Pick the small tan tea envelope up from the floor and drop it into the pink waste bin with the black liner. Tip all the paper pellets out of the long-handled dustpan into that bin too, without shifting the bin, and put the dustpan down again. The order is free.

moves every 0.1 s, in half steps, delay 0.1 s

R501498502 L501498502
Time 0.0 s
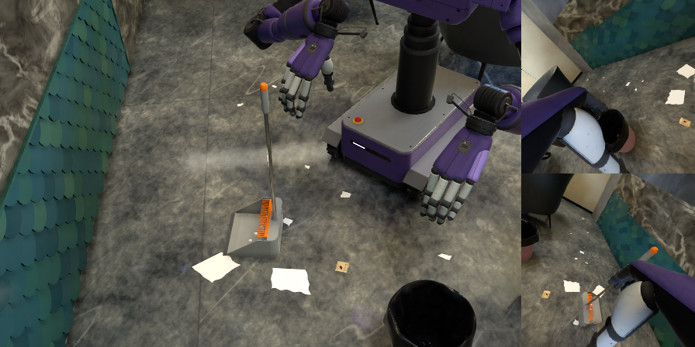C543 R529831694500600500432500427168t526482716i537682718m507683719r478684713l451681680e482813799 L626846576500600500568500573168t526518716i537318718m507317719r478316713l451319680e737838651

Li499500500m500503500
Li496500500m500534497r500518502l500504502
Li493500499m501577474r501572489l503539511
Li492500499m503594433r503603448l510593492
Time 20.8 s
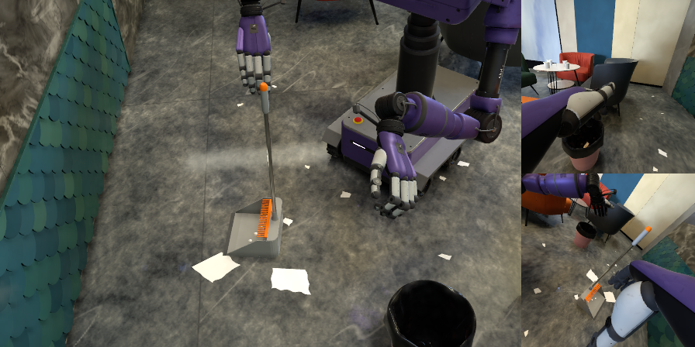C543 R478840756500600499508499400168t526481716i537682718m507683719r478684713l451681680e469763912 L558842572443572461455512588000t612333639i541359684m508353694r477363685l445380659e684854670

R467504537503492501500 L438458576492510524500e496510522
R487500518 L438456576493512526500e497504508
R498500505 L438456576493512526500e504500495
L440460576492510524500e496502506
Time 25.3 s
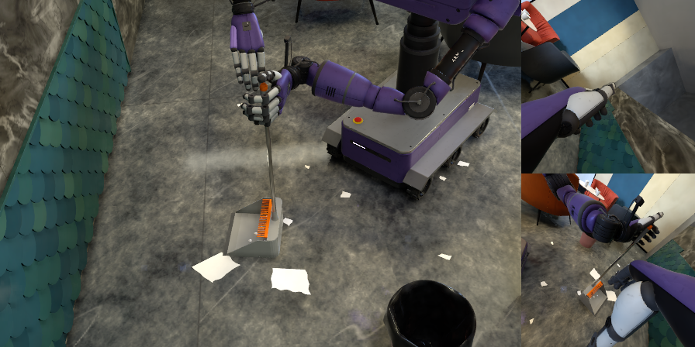C543 R474840761500600500512500401168t526481716i537682718m507683719r478684713l451681680e470759915 L459795661405490471470511595000t612333639i541359684m508353694r477363685l445380659e625825673

hold
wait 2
L502498504
L502498504
hold
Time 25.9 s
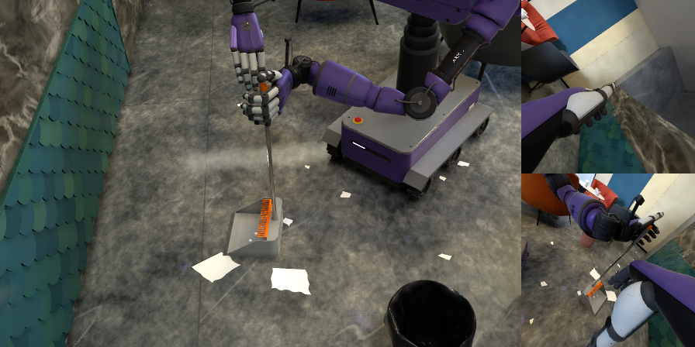C543 R474840761500600500512500401168t526481716i537682718m507683719r478684713l451681680e470759915 L459795662404491472471511595000t612333639i541359684m508353694r477363685l445380659e625825673

hold
Li499519490m500522489r501520489l502516491
Li499523487m500525487r501524487l502519488
Li499521487m500524486r501523486l502518488
Li499518484m500520483r501519483l502514486
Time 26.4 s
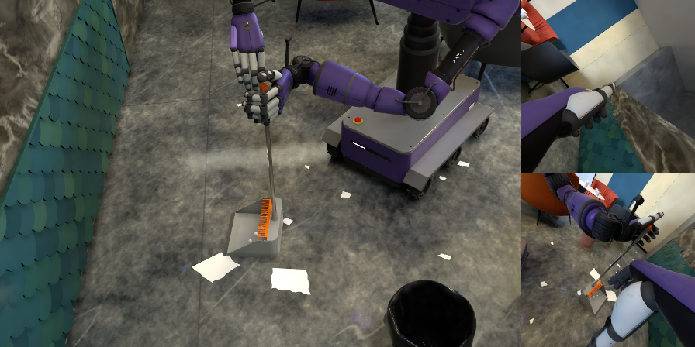C543 R474840761500600500512500401168t526481716i537682718m507683719r478684713l451681680e470759916 L459795662404491472471511595000t612333639i540379673m508375683r478384674l447396649e625825673

Li499516484m500518482r501516482l501512485
Li500514483m500516481r500514481l501510485
Li500511482m500512480r500511481l501508484
Li500510482m500511480r500511481l501507484
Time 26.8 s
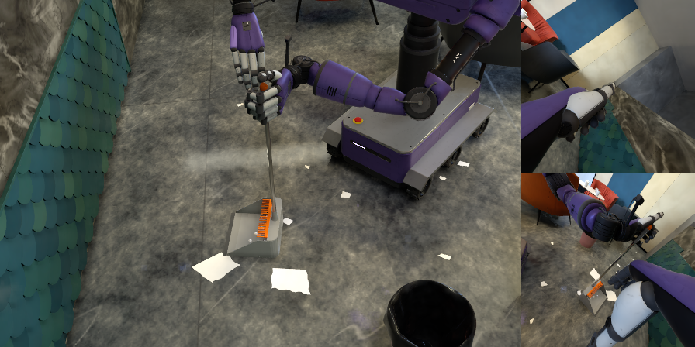C543 R474840761500600500512500401168t526481716i537682718m507683719r478684713l451681680e470759916 L459795662404491472471511595000t612333639i539398652m508397660r478404651l449411631e625825673

Li500510482m500512479r500511480l500507484
Li500510481m500512479r500510479l500499504
Li501509481m501510479r500508479
Lt499499500i500500501m500500501r500500501l499500500
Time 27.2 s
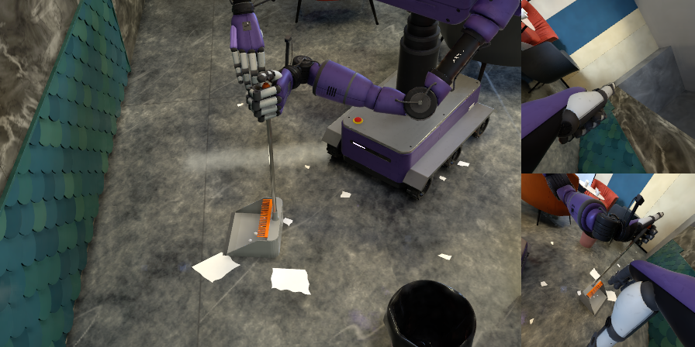C543 R474840761500600500512500401168t526481716i537682718m507683719r478684713l451681680e470759915 L459795662404491472471511595000t612333639i539412627m509412632r479417624l450417621e625825673

Lt496498499i500500501m500499501r500500501l499500499
Lt493497499i500499501m500499501r500499501
Lt492496499i500500499m500499500r500499500l500500499
Lt491496498i500500499m500499500r500499500l500500499
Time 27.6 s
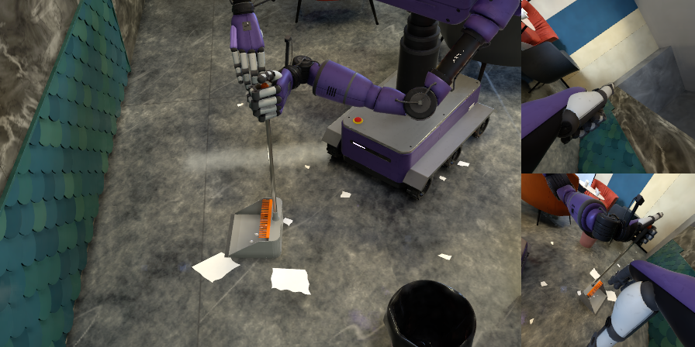C543 R474840761500600500512500401168t526481716i537682718m507683719r478684713l451681680e470759915 L459795662404491472471511595000t607330639i539413625m509413629r479418621l449416622e625825673

Lt492496498m500499500
Lt493497499i500501498m500501497r500501497l500500499
Lt495498499
Li500500498m500500498
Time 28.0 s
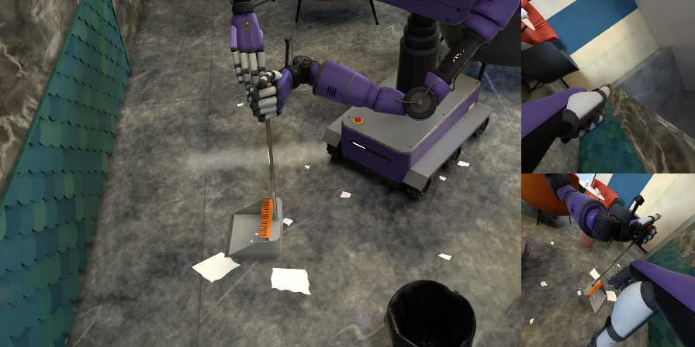C543 R474840761500600500512500401168t526481716i537682718m507683719r478684713l451681680e470759915 L459795662404491472471511595000t598326637i539413625m509412629r479418621l449416620e625825673

Li500500498m500500498r500500498
hold
Lt499500500i500500498m500500498l500500499
Lm500500498r500500499
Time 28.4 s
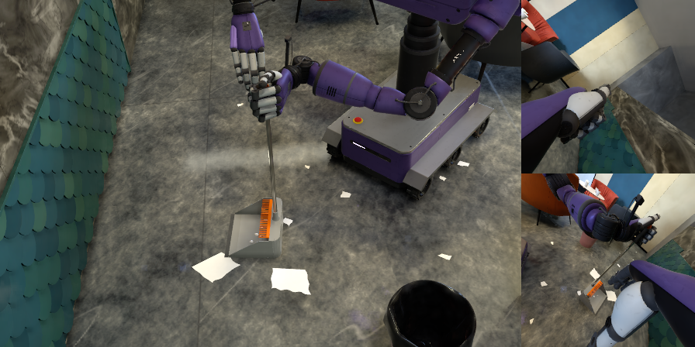C543 R474840761500600500512500401168t526481716i537682718m507683719r478684713l451681680e470759915 L459795662404491472471511595000t595325636i539413623m509412627r479418619l449416619e625825673

hold
Li500500498m500500498r500500499
Lr500500499l500500499
Lm500500498
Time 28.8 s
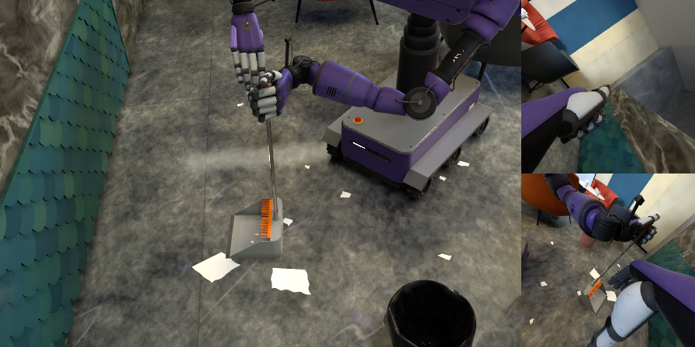C543 R474840761500600500512500401168t526481716i537682718m507683719r478684713l451681680e470759915 L459795662404491472471511595000t594325636i539413621m509412624r479418618l449416619e625825673

Li500500498m500500498r500500499
Lr500500499
Lm500500498l500500499
Li500500498r500500499
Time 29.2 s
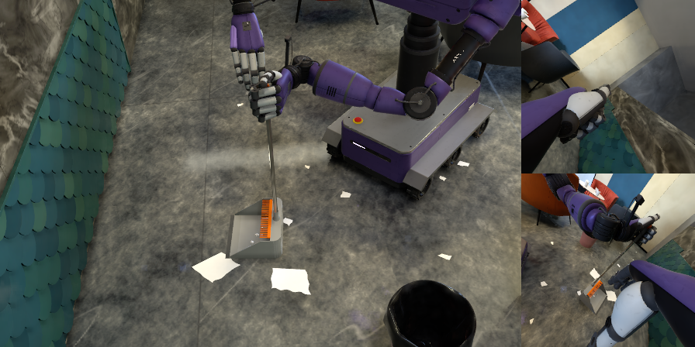C543 R474840761500600500512500401168t526481716i537682718m507683719r478684713l451681680e470759915 L459795662404491472471511595000t594325636i539413620m509412623r479419617l449416618e625825673

Lm500500498
Lr500500499
Lm500500498r500500499l500500499
Li500500498
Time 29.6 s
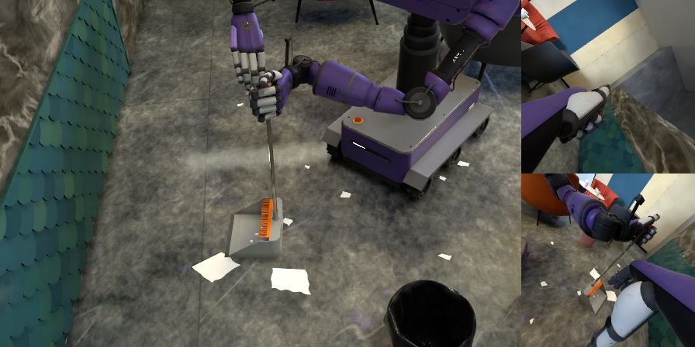C543 R474840761500600500512500401168t526481716i537682718m507683719r478684713l451681680e470759915 L459795662404491472471511595000t594325636i539414619m509413621r479419616l449416617e625825673

Lr500500499
Lm500500498r500500499
hold
Lr500500499l500500499
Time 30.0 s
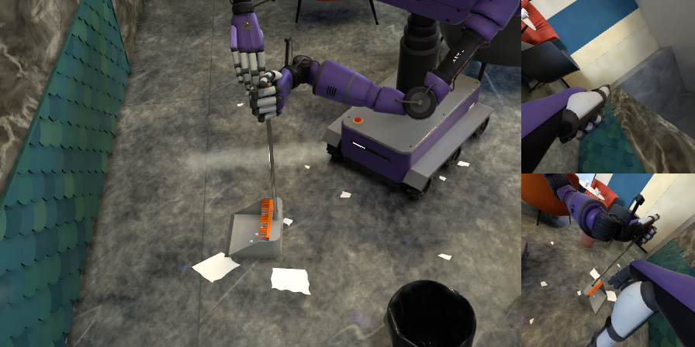C543 R474840761500600500512500401168t526481716i537682718m507683719r478684713l451681680e470759915 L459795662405491472471511595000t594325636i539414618m509413620r479419615l449416616e625825673

Lm500500498
Lr500500499
Li500500498r500500499
Lm500500498
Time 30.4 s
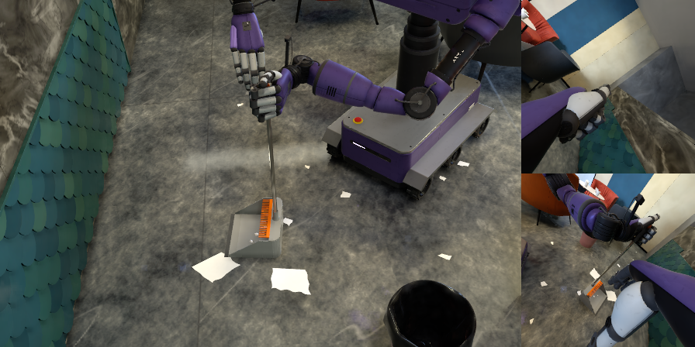C543 R474840761500600500512500401168t526481716i537682718m507683719r478684713l451681680e470759915 L459795662405491472471511595000t594325636i539414617m509414619r479419614l449417616e625825673

Lr500500499
hold
Lm500500498r500500499l500500499
Lr500500499
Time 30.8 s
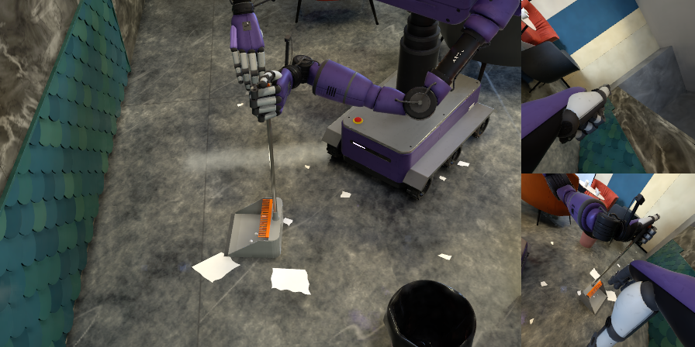C543 R474840761500600500512500401168t526481716i537682718m507683719r478684713l451681680e470759915 L459795662405491472471511595000t594325636i539415617m509415618r479420614l449417615e625825673

hold
Li500500498m500500498r500500499
hold
Lr500500499
Lm500500498r500500499
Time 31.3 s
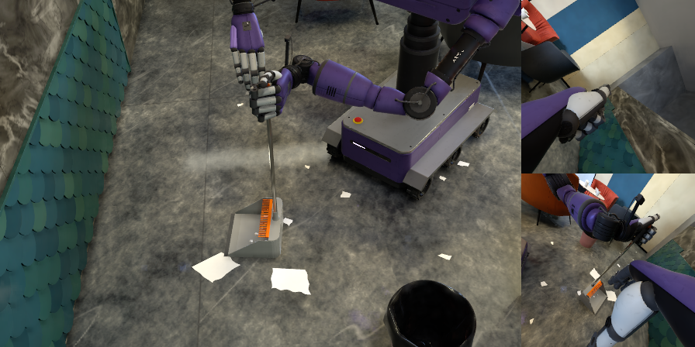C543 R474840761500600500512500401168t526481716i537682718m507683719r478684713l451681680e470759915 L459795662405491472471511595000t594325636i539415616m509415617r479420613l449417615e625825673

hold
Lr500500499
Lm500500498
Lr500500499
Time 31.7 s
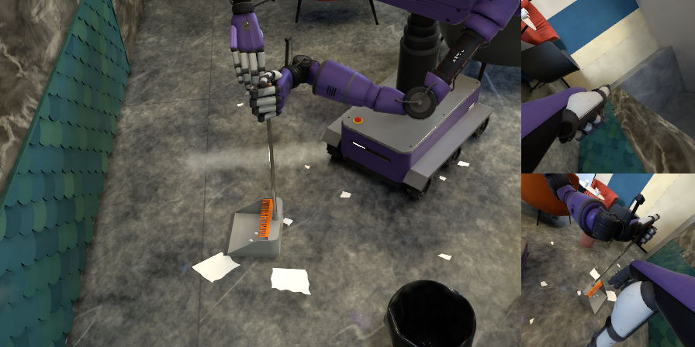C543 R474840761500600500512500401168t526481716i537682718m507683719r478684713l451681680e470759915 L459795662405491472471510595000t594325636i539415615m509416617r479421612l449417615e625825673

hold
Li500500499m500500498r500500499l500500499
hold
Lr500500499
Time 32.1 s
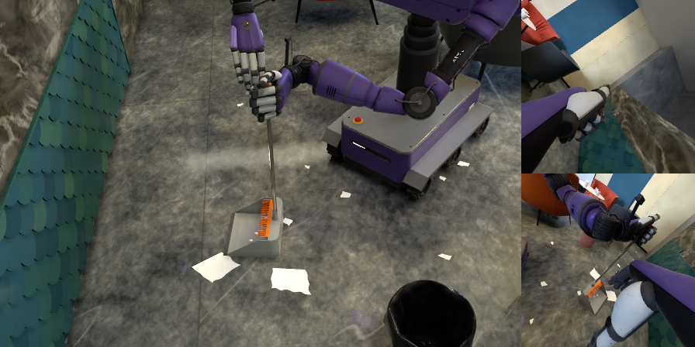C543 R474840761500600500512500401168t526481716i537682718m507683719r478684713l451681680e470759915 L459795662405491472471511595000t594325636i539416615m509416616r479421612l449417614e625825673

Li500500498m500500498
Lr500500499
hold
Lm500500498r500500499
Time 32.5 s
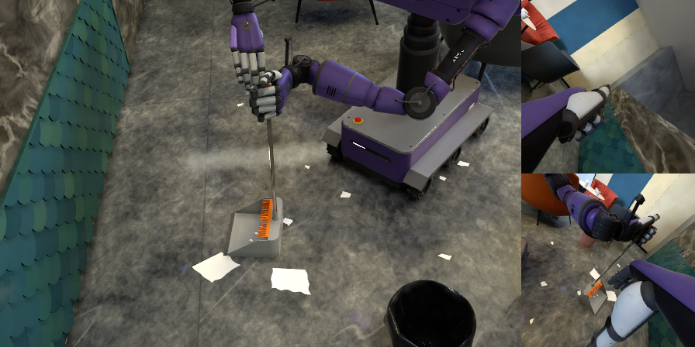C543 R474840761500600500512500401168t526481716i537682718m507683719r478684713l451681680e470759915 L459795662405491472471511595000t594325636i539416614m509417615r479421611l449417614e625825673

hold
Lr500500499
Li500500499m500500498l500500499
Lr500500499
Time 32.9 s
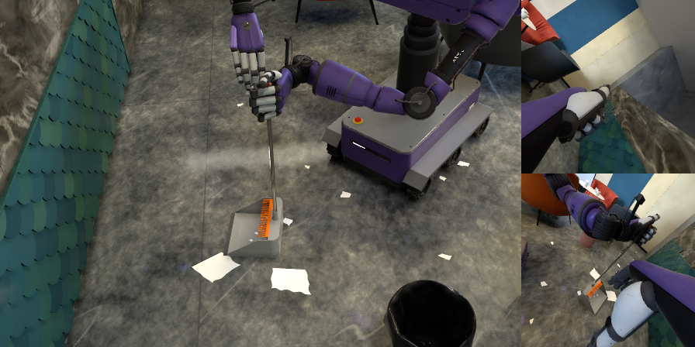C543 R474840761500600500512500401168t526481716i537682718m507683719r478684713l451681680e470759915 L459795662404491472471511595000t594325636i539416614m509417614r479422611l449417614e625825673

hold
Li500500499m500500498r500500499
hold
Lr500500499
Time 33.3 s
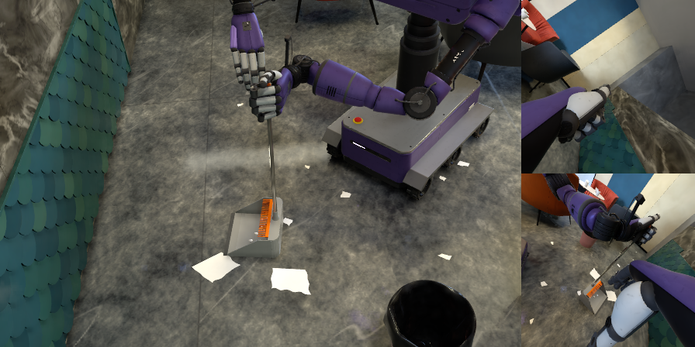C543 R474840761500600500512500401168t526481716i537682718m507683719r478684713l451681680e470759915 L459795662404491472471511595000t594325636i539417613m509418613r479422610l449417613e625825673

Li500500498m500500498r500500499
hold
Lr500500499
Lm500500498r500500499l500500499
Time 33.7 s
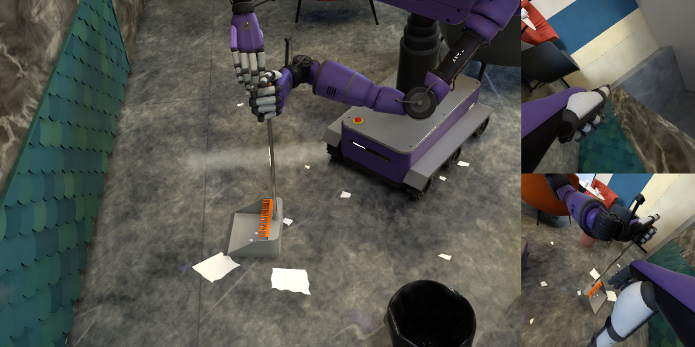C543 R474840761500600500512500401168t526481716i537682718m507683719r478684713l451681680e470759915 L459795662404491472471511595000t594325636i539417612m509418612r479422609l449417613e625825673

hold
Li500500499r500500499
Lm500500498
Lr500500499
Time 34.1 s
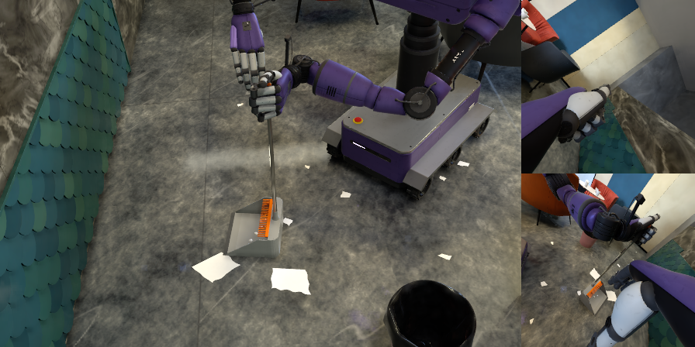C543 R474840761500600500512500401168t526481716i537682718m507683719r478684713l451681680e470759915 L459795662404491472471511595000t594325636i539418611m509419612r479423608l449417613e625825673

Lt502501500i500500498
L503494501t507502501m500500498r500500499e495492494
L503490501t510504502e491484487
L503482501r500500499e488476481
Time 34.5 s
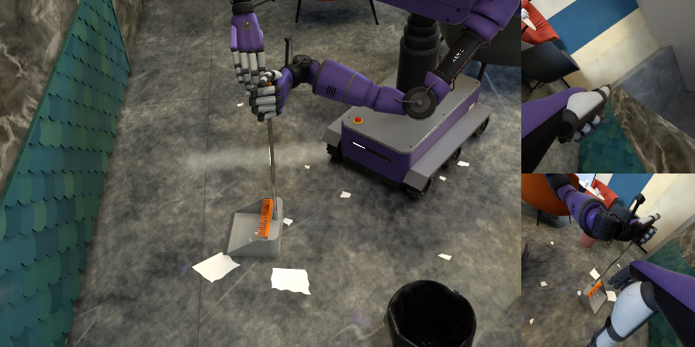C543 R474840761500600500512500401168t526481716i537682718m507683719r478684713l451681680e470759915 L459794661405490472471510595000t601327637i539418610m509420610r479423608l449417612e625824671

L501470502i500500499m500500498r500500499l500500499e487472480
L501456502t499499500e484460472
L501448502t495498499r500500499e480450465
L501442502t494497499i501499498m500500498e478444462
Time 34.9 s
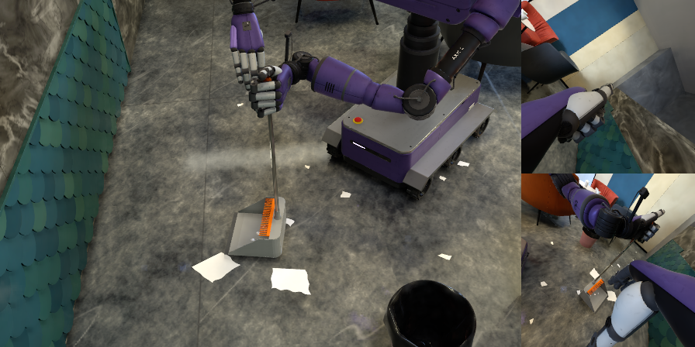C543 R474840761500600500512500401168t526481716i537682718m507683719r478684713l451681680e470759916 L459787662405489472471511595000t603328638i539419610m509420609r479423607l449417612e622816665

L500444500t498499499r500500499l500500499e478444466
L500462500t505502501i500500498r500500499e486462478
L501482502t510505502m500500498
L501498502t511505502r500500499
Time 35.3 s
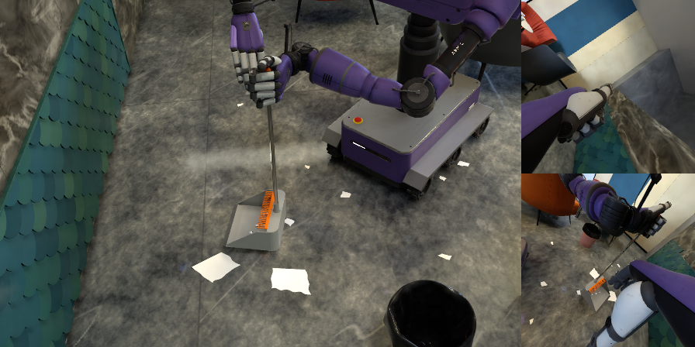C543 R474840761500600500512500401168t526481716i537682718m507683719r478684713l451681680e470759916 L459780662405490472471511595000t605329638i539420608m509421608r479424606l449417611e619808660

Li500500499
L504490500t503501501m500500498r500500499
L520478486t498499500i500499498r500500499e510492479
L538464465t499500500
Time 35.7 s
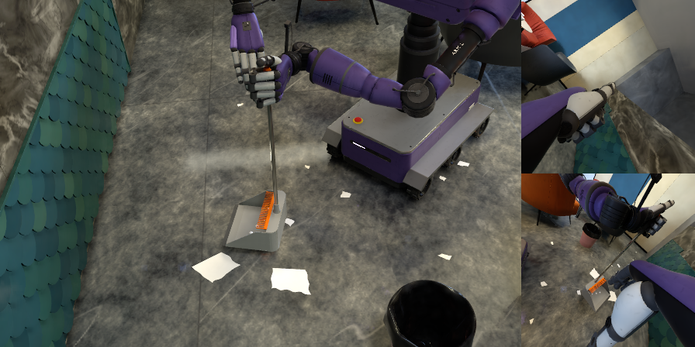C543 R474840761500600500512500401168t526481716i537682718m507683719r478684713l451681680e470759915 L461779661405490472471511595000t613332640i539420608m509421607r479424605l449417611e620808659

L554450448t500501500i500500498r500500499
L562440441t501501500m500500498e551492441
L566436440500500500500r500500499e552486440
L567436437t493496499e551484442
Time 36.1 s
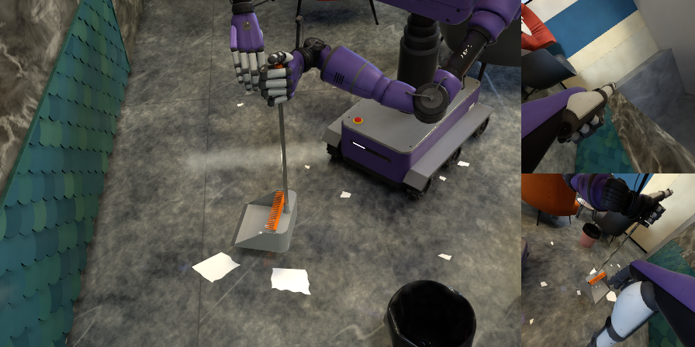C543 R474840761500600500512500401168t526481716i537682718m507683719r478684713l451681680e470759916 L473768649404491472471510595000t612333639i539421606m509422606r479424604l449417611e630806646

L567438437t489494498i501499498r500500499e552486444
L567438437499498503500t489495498m500499498e554484448
L567436437t494497499r500500499e553504464
L568432439499498503500t502501500e554538491
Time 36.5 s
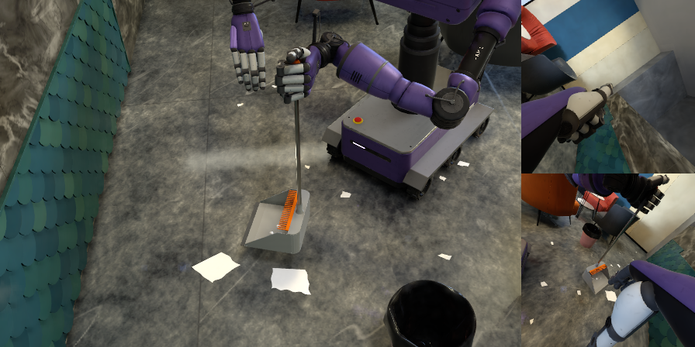C543 R474840761500600500512500401168t526481716i537682718m507683719r478684713l451681680e470759916 L487755635405490472471510595000t602328638i540421605m509422606r479425604l449417611e642804635

L569438438t509504502i500500499m500500498r500500499e553546498
L569440438t510505502e552520483
L569436438500496504500e551492467
L569436438i500499498r500500499l500500499e549482464
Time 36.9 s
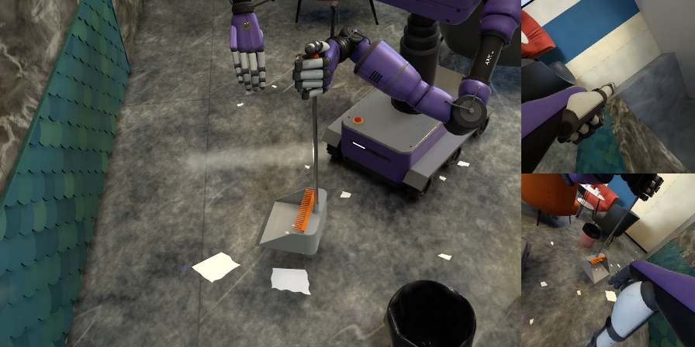C543 R474840761500600500512500401168t526481716i537682718m507683719r478684713l451681680e470759916 L501743622404491472471509595000t612333640i540422605m509423605r479425603l449417611e654807630

L568436439500496504500m500499498e551478463
L567438437e552478465
L567436437r500500499e554474466
L568436441e554472466
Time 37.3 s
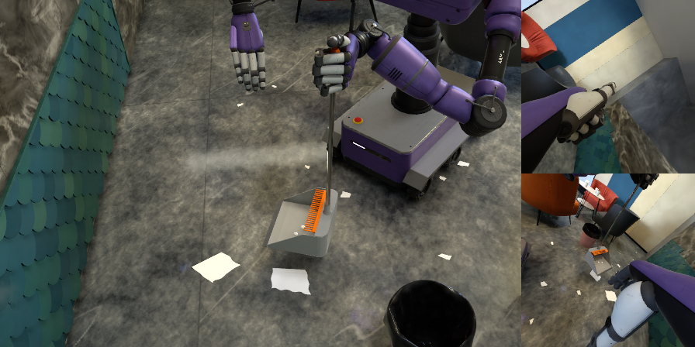C543 R474840761500600500512500401168t526481716i537682718m507683719r478684713l451681680e470759916 L515730608405489471470508595000t613333640i540422605m509423604r479425602l449417610e667802622

L568438441501496502500e555472467
L568440439r500500499e554472470
L568436439i500499498e557470471
L568438439m500499498e559470475
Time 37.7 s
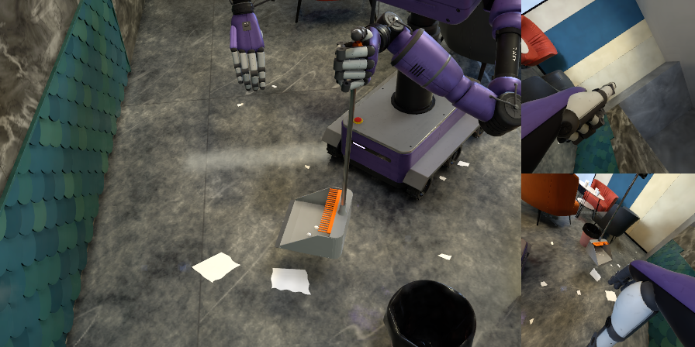C543 R474840761500600500512500401168t526481716i537682718m507683719r478684713l451681680e470759916 L529718595405488470469507595000t613333640i540422604m509423604r479426602l449417610e679794615

L567442437r500500499e560470476
L568444434i500499498e561470478
L564450432m500499498e560470481
L561454431501496497500r500500499e557472484
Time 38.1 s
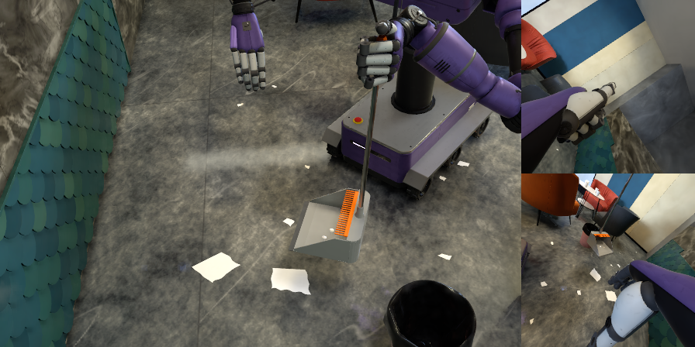C543 R474840761500600500512500401168t526481716i537682718m507683719r478684713l451681680e470759916 L543707580405489470469507595000t613333640i540422603m509423604r479426601l449417610e694787609

L559460430i500500498e554474488
L555464432500496496500e554474491
L551472432499498494500m500499498r500500499e548478493
L548474431499498494500e545480495
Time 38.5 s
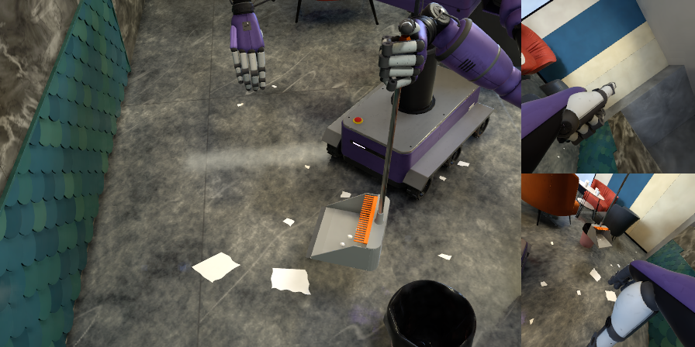C543 R474840761500600500512500401168t526481716i537682718m507683719r478684713l451681680e470759916 L554700565405491469468508595000t613333640i540423603m509424603r479426601l449417610e707780607

L544482433499496494500e538482496
L542486432499496494500m500499498r500500499e535482498
L540490433499496494500e530486498
L539492431501496493500e526484498
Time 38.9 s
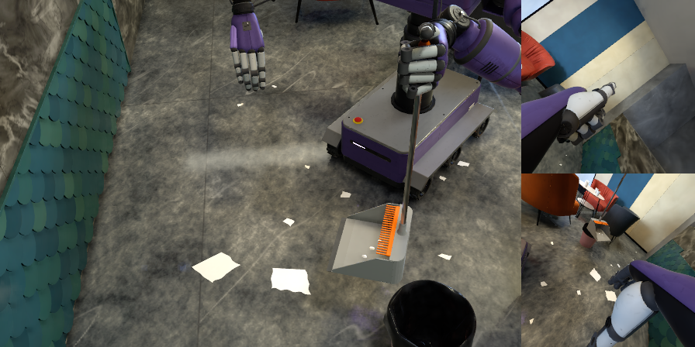C543 R474840761500600500512500401168t526481716i537682718m507683719r478684713l451681680e470759916 L562697550405494468468510594000t613333640i540423603m509424603r479427600l449417610e718775606

L537494432501498493500m500499498r500500499e522486500
L538490434501498493500e522484500
L540492433500496491500e517484498
L540494433500496491500r500500499e513486498
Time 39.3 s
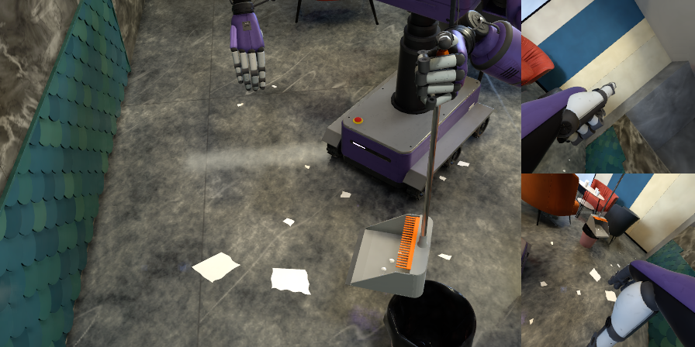C543 R474840761500600500512500401168t526481716i537682718m507683719r478684713l451681680e470759916 L569696535405498468468512594000t613333640i540423602m509424602r479427600l449417610e727770606

L537496432500496491500i500499498e508486498
L538494434500496491500e506484499
L538496434500496491500m500499498r500500499e504486498
L537496432500496491500e501486497
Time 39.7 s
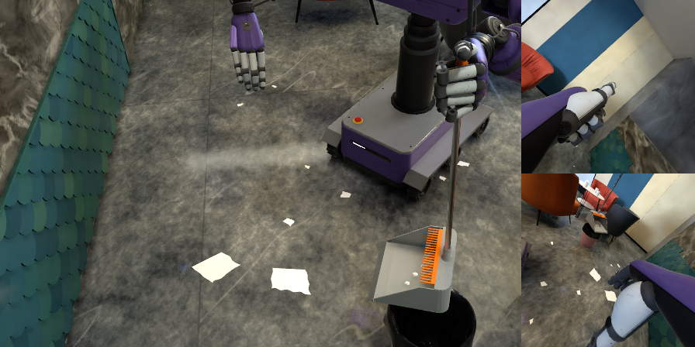C543 R474840761500600500512500401168t526481716i537682718m507683719r478684713l451681680e470759916 L577696520405502468469514594000t613333640i540423602m509424602r479427599l449417610e732766607

L537500432500496491500e494488496
L535496437500496491500r500500499e491488496
R501498502 L532496448m500499498e487492496
L523500461501494493500e484494495
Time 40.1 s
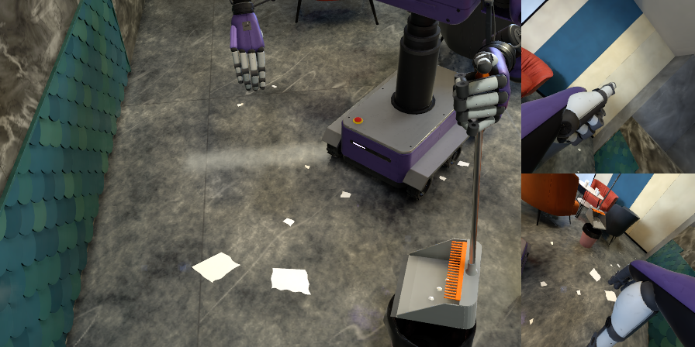C543 R474840761500600500512500401168t526481716i537682718m507683719r478684713l451681680e470759916 L584696507405506468469515594000t613333640i539423602m509424602r479427599l449417610e736762607

L514502479r499500499
L506500495
hold
Lr500499499
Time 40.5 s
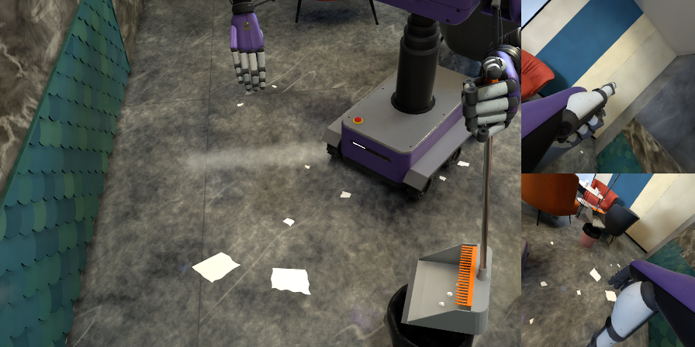C543 R474840761500600500512500401168t526481716i537682718m507683719r478684713l451681680e470759915 L585696503406507466468515593000t613333640i539423602m509425601r478428598l449417610e736762607

L499498503
L501498502500500496500
L491500505500498491500r500500499
L472504507496496484500
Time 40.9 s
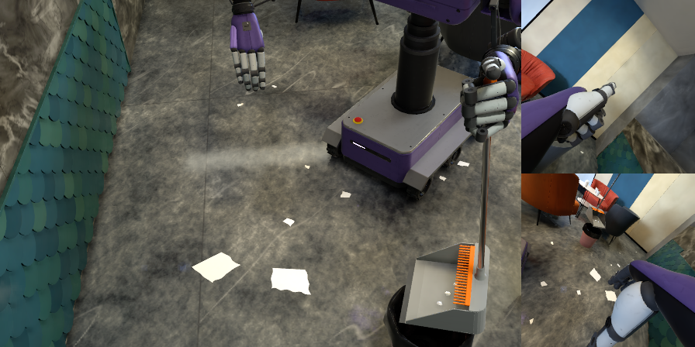C543 R474840761500600500512500401168t526481716i537682718m507683719r478684713l451681680e470759915 L585696503406508466467516593000t613333640i539423602m509425601r479427598l449417610e735762607

L448512513495494478500
L429520518493492472500r500499499
L417526522492492471500e409494484
L410530526492494471500e408492486
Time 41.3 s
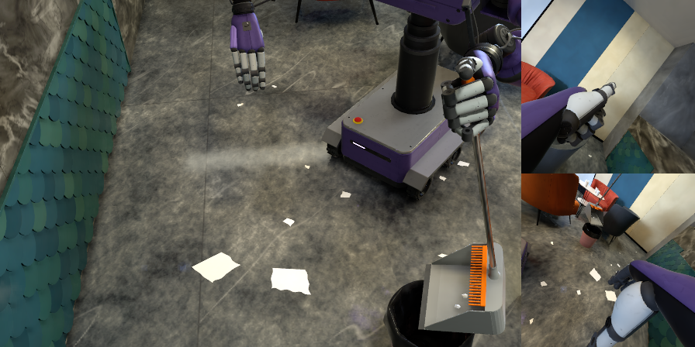C543 R474840761500600500512500401168t526481716i537682718m507683719r478684713l451681680e470759915 L571702506410520461466525591000t613333640i539423601m509425601r479428597l449417610e723761604

L408532527493498472500r500500499e407492489
L407534529495500473500e409496493
L408536531496500475500e408496495
L409534533494498476500r500499498e405498499
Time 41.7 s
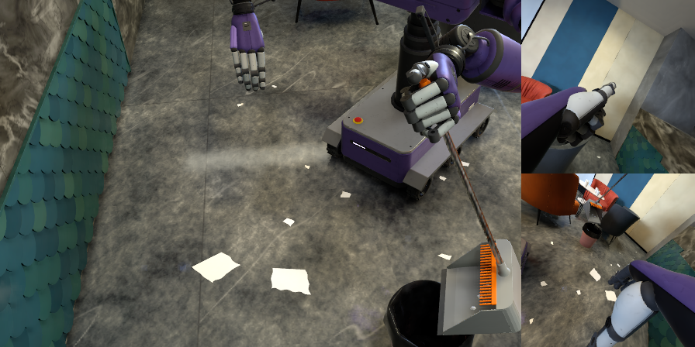C543 R474840761500600500512500401168t526481716i537682718m507683719r478684713l451681680e470759915 L551711511414532460471534589000t613333640i539423601m509425601r479428597l449417610e707760602

L410532530494498479500e407500502
L410534530494500479500e408496504
L410540530495500478500e410496508
L413542531495500478500e404496510
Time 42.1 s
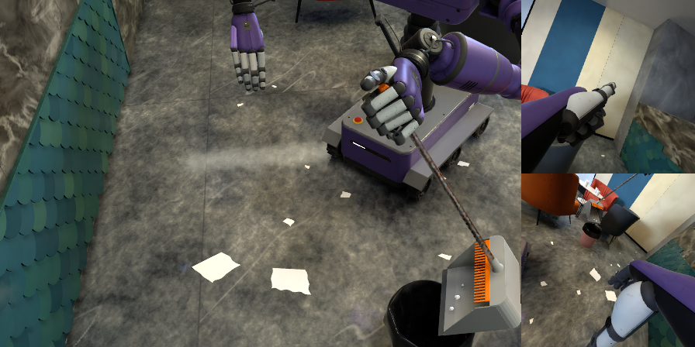C543 R474840761500600500512500401168t526481716i537682718m507683719r478684713l451681680e470759915 L532720517418540458474540588000t613333640i539423601m509425601r479428596l449417610e691760603

L413544528494498476500i500499499e409496515
L413546528494498476500e408494518
L414548530493500477500e409496519
L419552530493500477500e412498522
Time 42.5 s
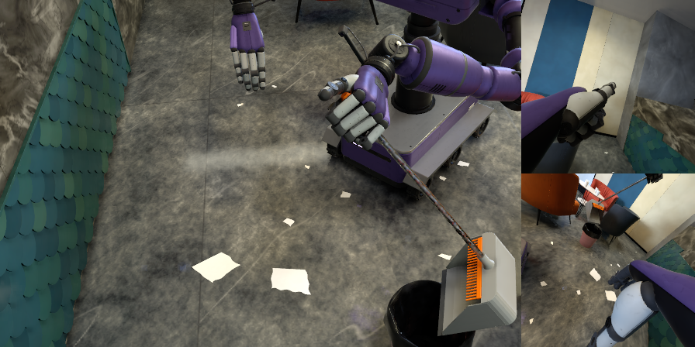C543 R474840761500600500512500401168t526481716i537682718m507683719r478684713l451681680e470759915 L514730522423547457479545587000t613333640i539423601m509425601r479428596l449417611e675760606

L426554526494500476500e412498525
L431552524494500476500m500499498e420500527
L443544520494498479500e428496526
L457536517495498482500e438494523
